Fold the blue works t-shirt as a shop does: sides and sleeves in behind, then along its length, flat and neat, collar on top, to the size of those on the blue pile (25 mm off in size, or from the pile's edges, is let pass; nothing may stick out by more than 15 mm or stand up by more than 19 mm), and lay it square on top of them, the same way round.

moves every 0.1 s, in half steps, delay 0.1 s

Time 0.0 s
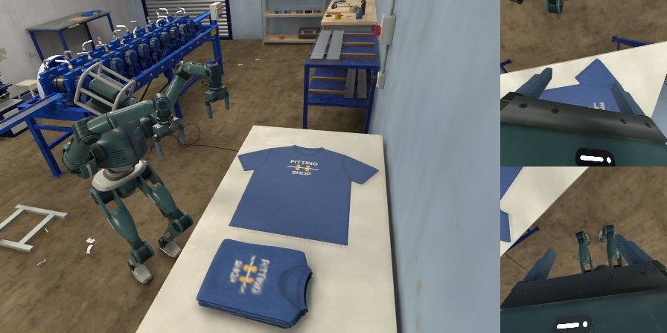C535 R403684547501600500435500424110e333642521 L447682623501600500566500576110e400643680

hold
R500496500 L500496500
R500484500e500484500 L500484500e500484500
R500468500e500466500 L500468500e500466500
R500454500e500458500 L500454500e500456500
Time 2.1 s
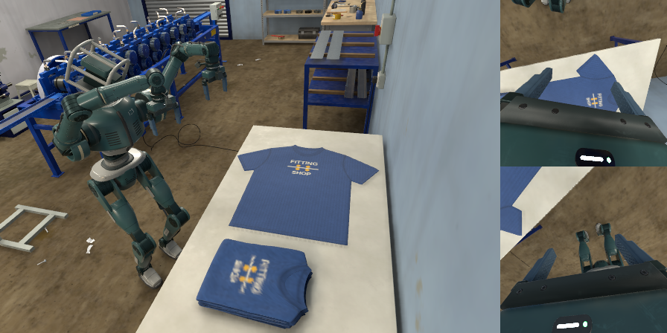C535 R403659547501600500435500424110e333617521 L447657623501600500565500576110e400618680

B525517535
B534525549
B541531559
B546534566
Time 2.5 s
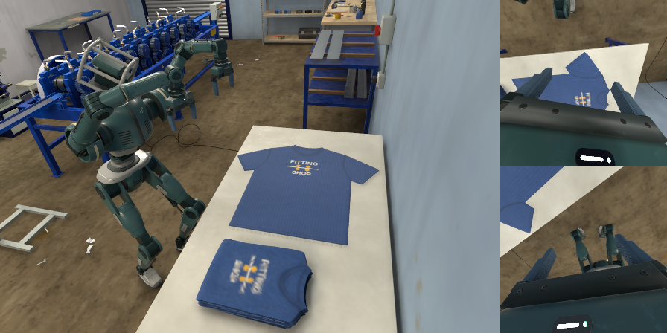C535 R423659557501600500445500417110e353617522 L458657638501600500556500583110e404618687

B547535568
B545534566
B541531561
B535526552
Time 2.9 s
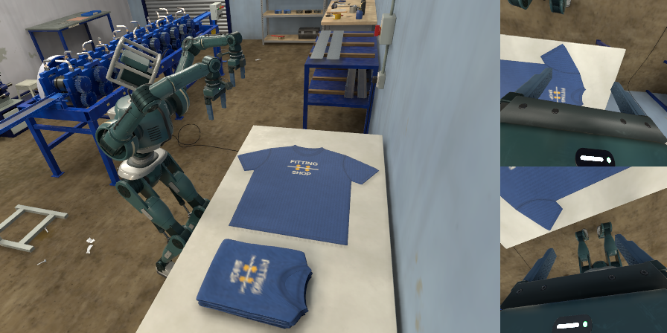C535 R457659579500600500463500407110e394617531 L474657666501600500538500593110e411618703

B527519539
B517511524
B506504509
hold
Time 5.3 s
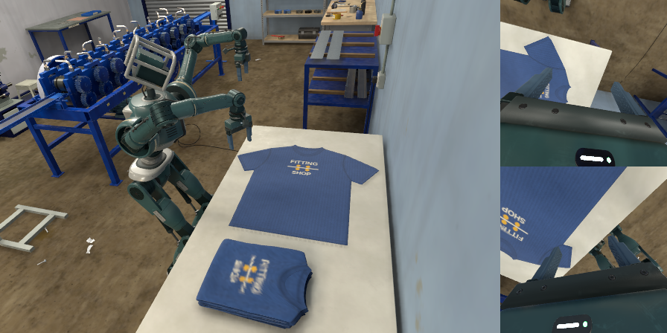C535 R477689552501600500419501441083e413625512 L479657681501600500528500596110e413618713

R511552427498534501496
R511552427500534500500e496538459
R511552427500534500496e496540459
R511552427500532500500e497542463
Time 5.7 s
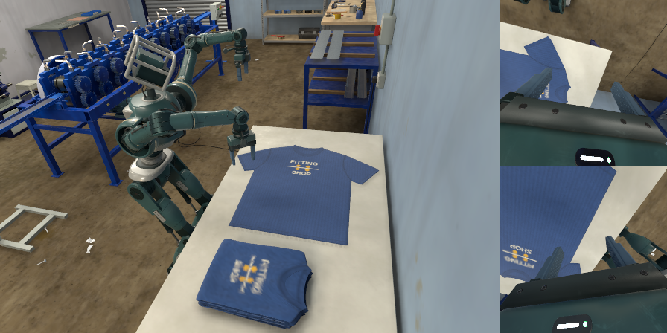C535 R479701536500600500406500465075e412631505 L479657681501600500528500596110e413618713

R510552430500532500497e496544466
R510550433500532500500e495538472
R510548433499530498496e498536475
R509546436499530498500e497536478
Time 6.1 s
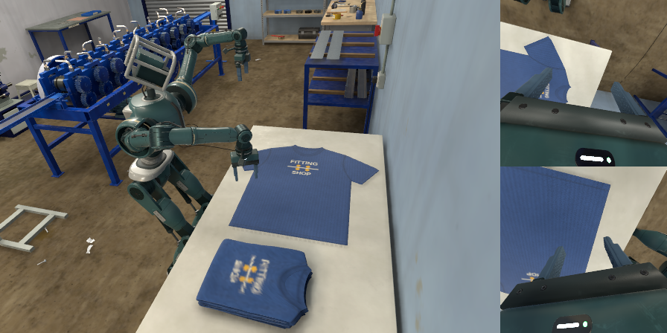C535 R481712520500600500401500489068e411640498 L479657681501600500528500596110e413618713

R510544440500528500497e500538483
R509542443498526501500e501534487
R507538447498526501500
R508536451500524500500
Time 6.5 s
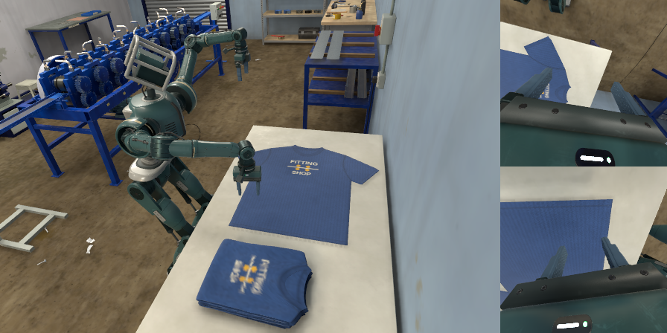C535 R483722507500600500400500510065e411648494 L479657681501600500528500596110e413618713

R507534454499520498495e499534488
R505530458499518498500e499532488
R504524466500516500500
R504514481500510500500
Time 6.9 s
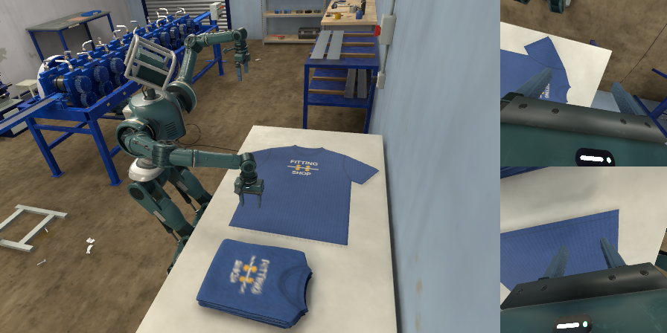C535 R485729497500600500403500525060e412655492 L479657681501600500528500596110e413618713

hold
hold
hold
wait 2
L502500503
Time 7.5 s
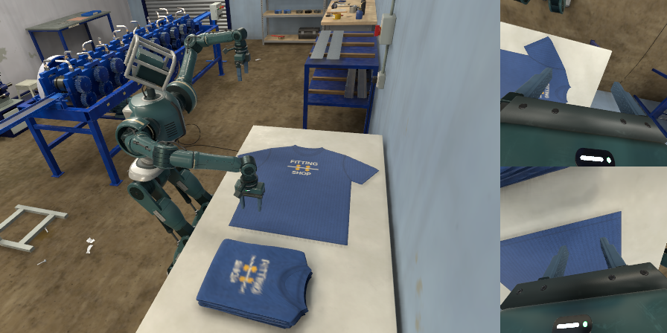C535 R485730496500600500404500528060e412656492 L479657681501600500528500596110e413618713

L503502512496500498500
L507504522494500495500
L511506534490502492500
L515508543487502492500e488530528
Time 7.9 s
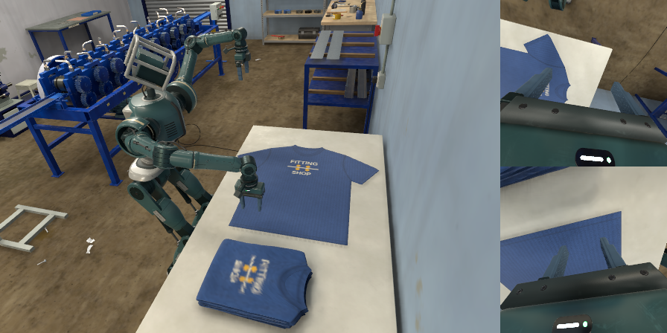C535 R485730496500600500404500528060e412656492 L480657684503600497529502596110e412620716

L518514551486502490500e485536532
L519522557485504488500e488550539
L526532562483506485500e492562544
L530544562482508484500e493572543
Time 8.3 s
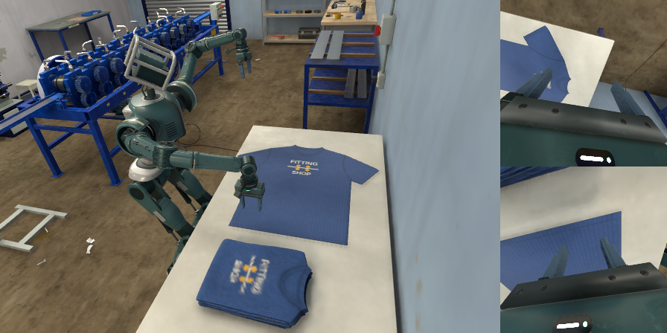C535 R485730496500600500404500528060e412656492 L484661696512598485532511594110e410629723

L534556557482512484500
L540566548482514484500
L545576535483516485500
L553584517484520484500e528594517
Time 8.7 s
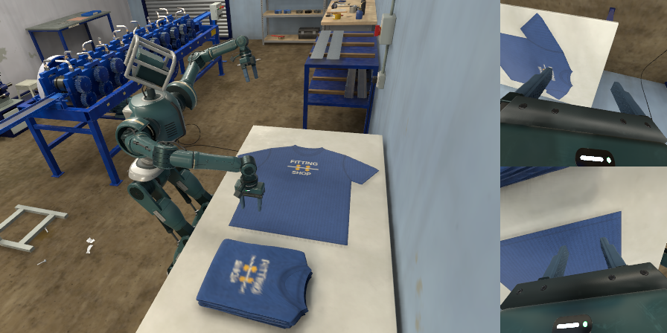C535 R485730496500600500404500528060e412656492 L493674708522592469542520588110e410646732

L560590496488526482500e542600508
L567592474489530481500e554594497
L568592451493534483500e562588484
L568592429498538487500e572576470
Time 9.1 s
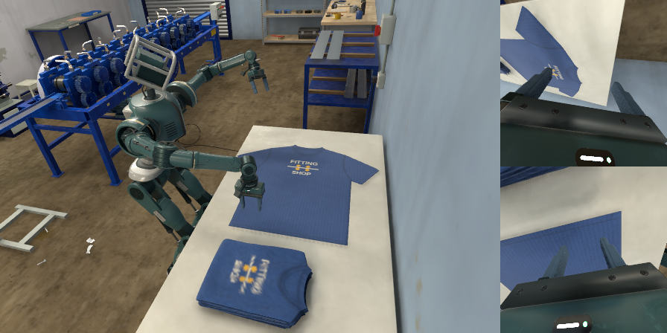C535 R485730496500600500404500528060e412657492 L506694705526585455562521575110e419667734

L565590410504542488500e576564458
L556584394509546489500e580556448
L543582386515550494500e584538438
L532572384519552496500e582522432
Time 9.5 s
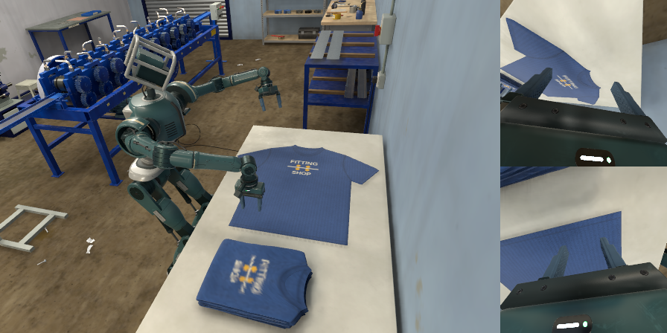C535 R485730496500600500404500528060e412656492 L520713685516586451585513550110e436683725

L522560391525552498500e577510428
L513550402529550497500e566500431
L509536414529548497500e558492432
L510524426528544495500e552486434
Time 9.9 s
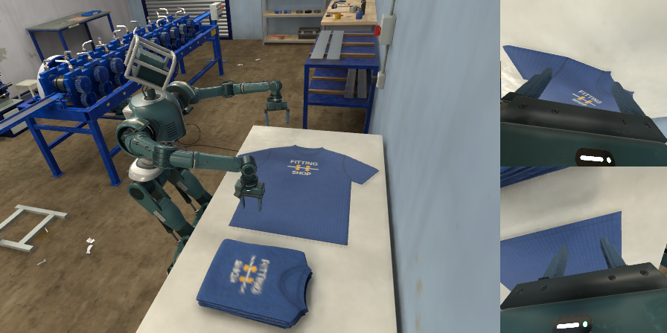C535 R485730496500600500404500528060e412657492 L524726662501594466599505515110e453685709

L509514438528540495500e542484437
L510508450527534494500e533480446
L509502460524530493500e528480452
L507496468523524494500e521482459
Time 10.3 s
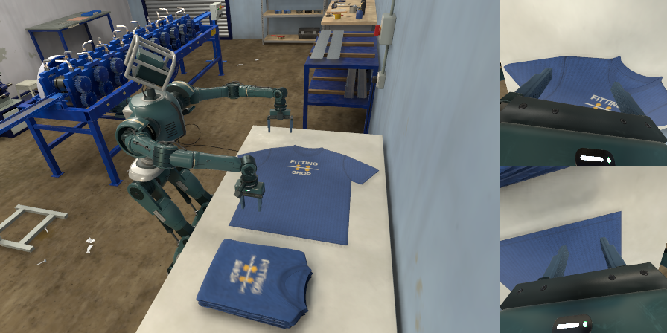C535 R485730496500600500404500528060e412656492 L527729649498599487599501486110e463682695

L506494477518518495500e516486467
L506494484512514497500e510490476
L503496491506508498500e507492486
L502498496503504498500
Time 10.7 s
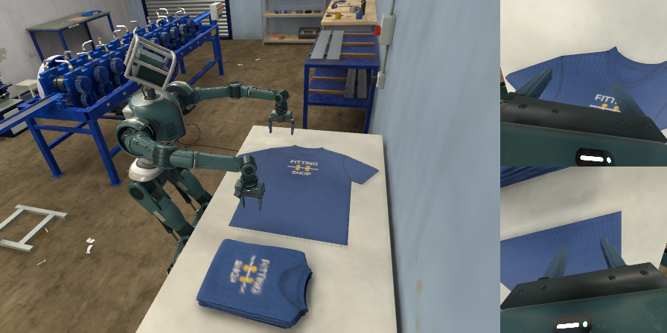C535 R485730496500600500404500528060e412656492 L528728644500600499596500473110e467679688

hold
L500500500500500500500
hold
L500502500500500500494
R500506500 L500510500
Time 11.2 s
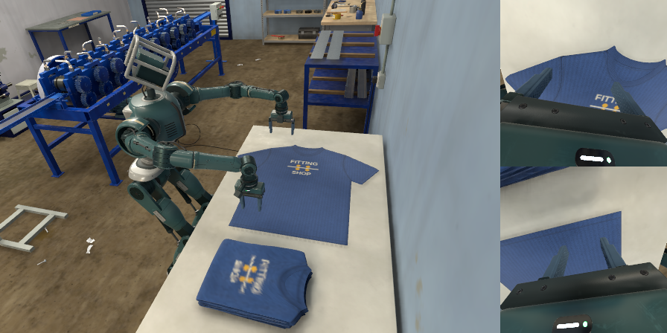C535 R485730496500600500404500528060e412657492 L528728644500600500596500472110e467678687

R500518500 L500520500500500500488
R502528499 L500530500
R502534499 L502536499500500500489
R502536499 L502540499
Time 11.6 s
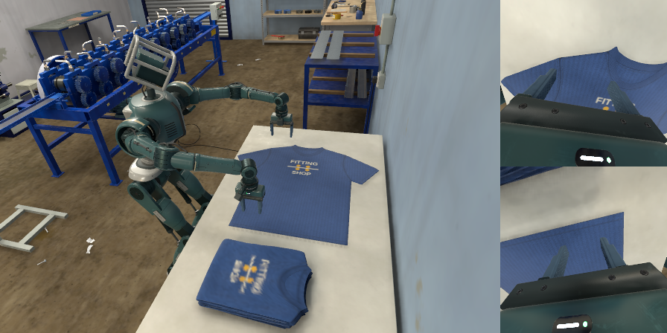C535 R485734495500600500404500528060e413658492 L528733644500600500596500472091e467680687

R502538499 L502542499500500500488
R501540497 L502546499
R501542497 L503546501500500500490
R503540498 L503544501
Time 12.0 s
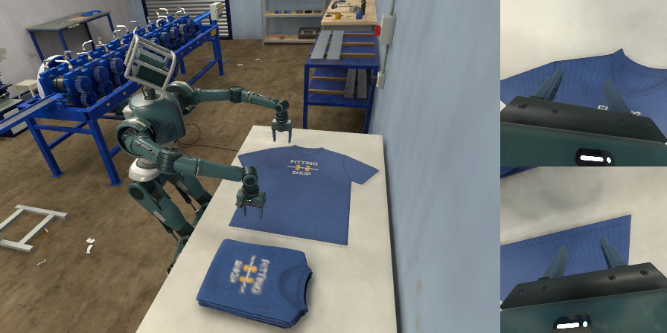C535 R485743495500600500404500528060e414663492 L529742643500600500596500472071e467684686

R502536499 L502540499500500500493
R502530499 L500536500
R501528497 L500530500
R502518499 L500518500
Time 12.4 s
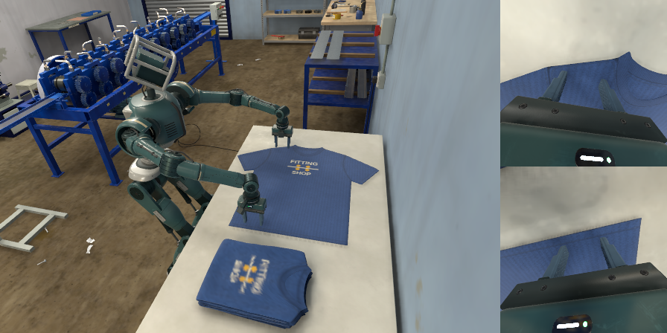C535 R486751495500600500404500528060e416667493 L529751643500600500596500472059e467688684

L500506500
hold
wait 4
R497500499
hold
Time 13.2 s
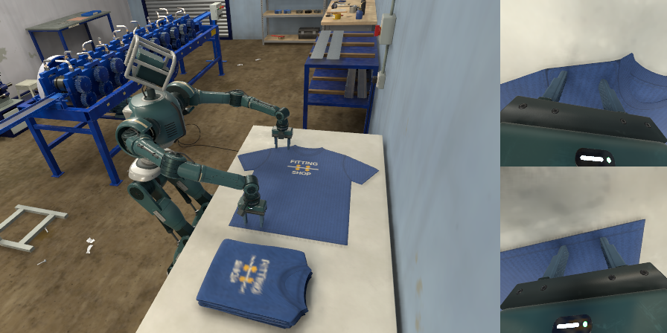C535 R486752495500600500404500528060e416669494 L529752643500600500596500472059e467689684

hold
hold
R502502499 L500504500
R500506500 L500506500
R500508500 L500508500
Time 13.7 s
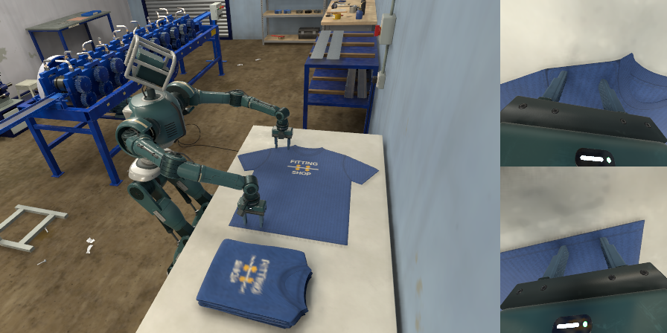C535 R486752494500600500404500528060e416669493 L529753643500600500596500472059e467689684

R500508500 L500510500
R500508500 L500510500
R500508500 L500508500
hold
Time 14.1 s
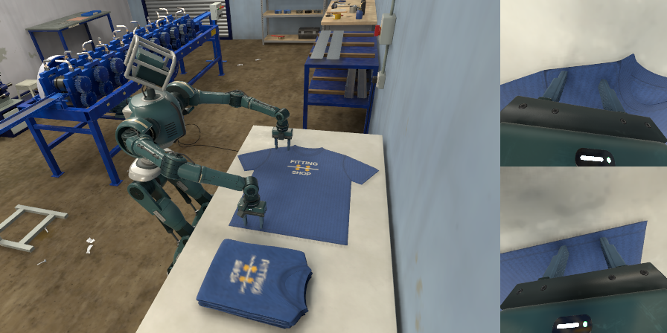C535 R486754494500600500404500528060e416670494 L529754643500600500596500472059e466690683

hold
R500502500
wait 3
R500504500
R500504500500500500490 L498508501501500502492
R500504500500500500490
hold
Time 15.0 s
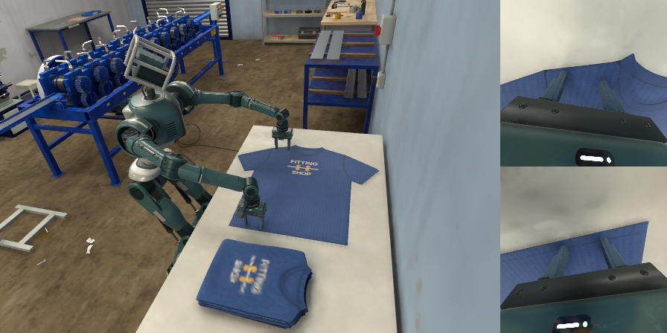C535 R486754494500600500404500528059e416670494 L529754643501600500596499472059e466690683

R500504500501500502503
hold
R500504500500500500500 L498506501
R500504500500500500492 L498506501499500503494
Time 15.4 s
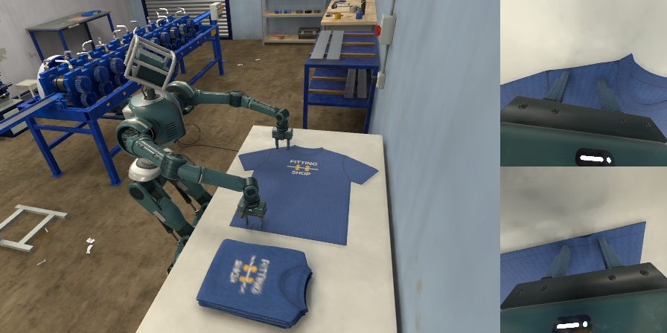C535 R486754494500600500404500528053e416670494 L529754643501600500596499472051e467690683

hold
L498506501501500502500
hold
hold
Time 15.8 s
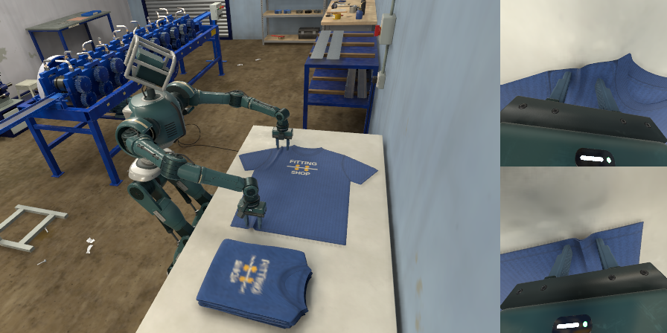C535 R486754494500600500404500528046e416670494 L529754643500600500596499472046e467690683

R500504500500500500494 L498506501501500502494
hold
R500504500
hold
R500504500498500501494 L498506501501500502493
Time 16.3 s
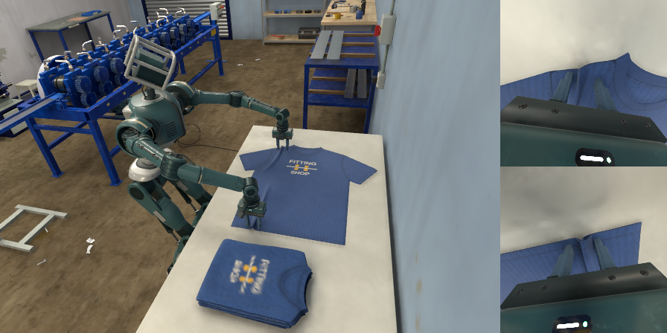C535 R486755494501600500404501528040e416670494 L529754643501600500596499472040e467690683

hold
hold
hold
R500504500501500502494 L497508502501500502495
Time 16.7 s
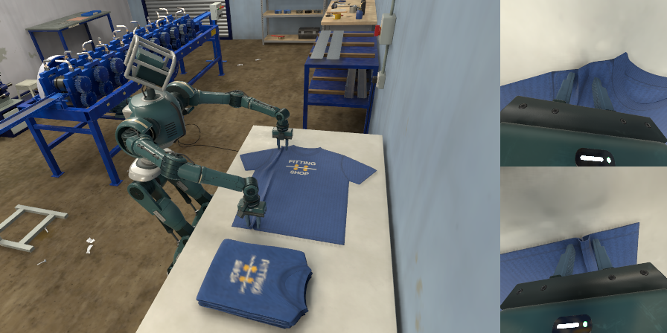C535 R486755494500600499404500528034e416670494 L529754643500600500596499472033e467690683

hold
hold
R500504500500500500500
R500504500500500500494 L498506501501500502493
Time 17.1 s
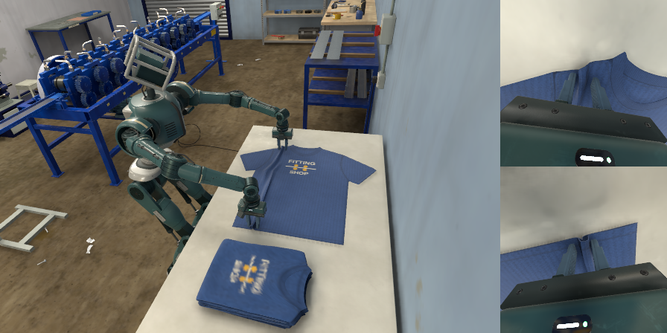C535 R486755494500600500404500528028e417670494 L529754643501600500596499472029e467690683

hold
hold
hold
R500504500500500500493 L498508501500500500494
hold
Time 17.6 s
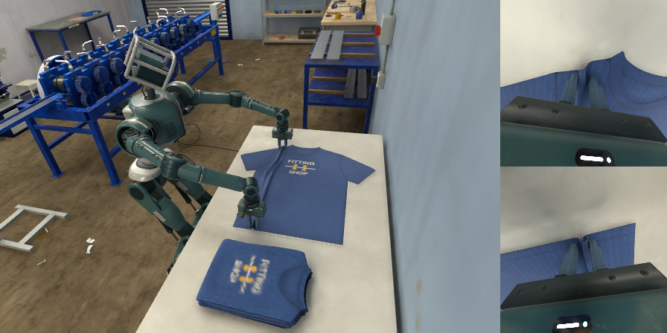C535 R486754494500600500404500528023e417670494 L529754643500600500596500472022e467690683

L497506502501500502500
hold
hold
R500504500500500500494 L499508503501500502494
hold
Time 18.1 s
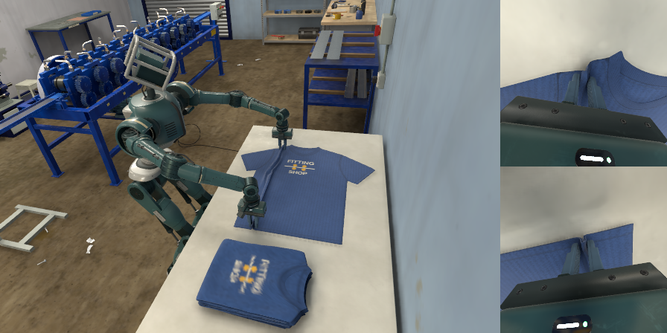C535 R486754495500600500404500528016e416670494 L529754643501600500596499472016e466690684

hold
L498508501
R500504500501500502497 L498508501501500502495
hold
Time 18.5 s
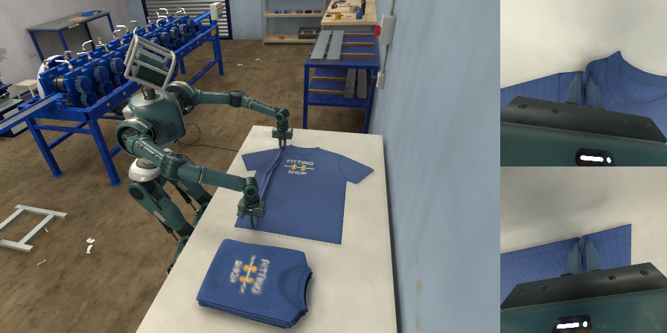C535 R486754495501600500404501528010e416670494 L529754643500600500596500472011e466690683

L499508503500500500503
hold
L498508501501500502495
hold
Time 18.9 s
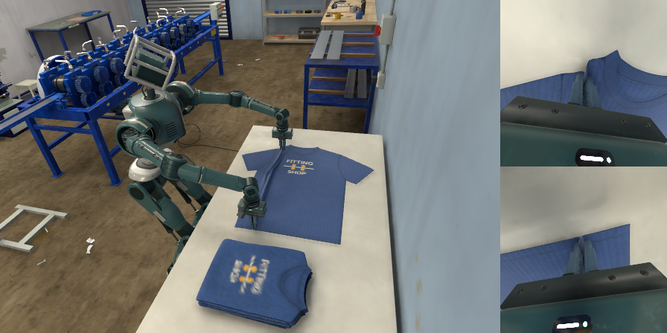C535 R486754495500600500404500528006e417670494 L529754643501600499596499472005e466690684

hold
hold
hold
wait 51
R501486497499500498500 L501492504499500498500
